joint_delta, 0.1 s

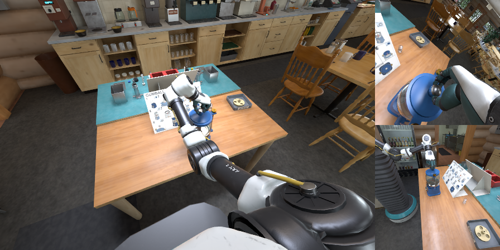R joints 43 1 65 -38 -104 79, 558 -344 314, 0 0 -100, 0 -100 0, 22, tips 10 28 124, 24 65 125, 6 65 125, -10 43 56, -22 42 51. Torso joints 459. Base. Head -25 48. Camera 63 -36 839, 61 -28 -74, -42 -91 0

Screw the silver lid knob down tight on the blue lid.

R502502496501500503485t509516496i499493498m500495498r500500500l500500500 B500500500 E501500
